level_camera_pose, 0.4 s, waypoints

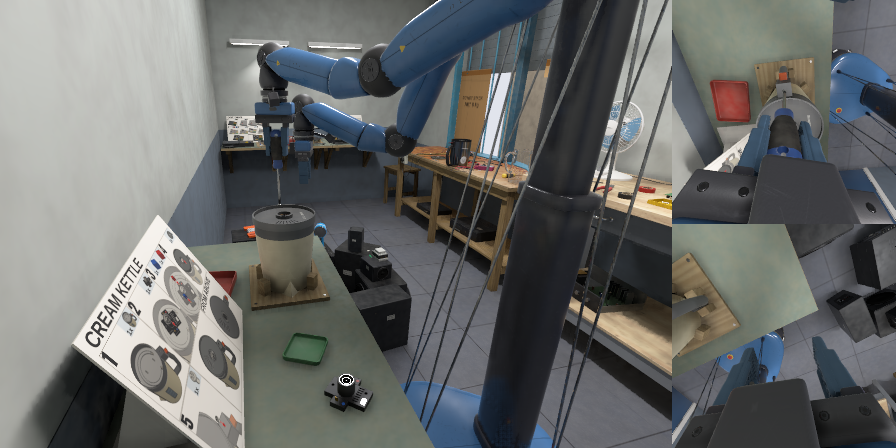R -100 264 1154, 0 100 0, 3 0 100, 65. L -157 147 958, 0 100 0, 100 0 -5, 33. Base. Camera 507, 0 35 94, 100 -1 0
R475566539500600500503500600065 L461537490500600500600500495033 B500500500

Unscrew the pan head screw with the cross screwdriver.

L461538490500600499600500495000
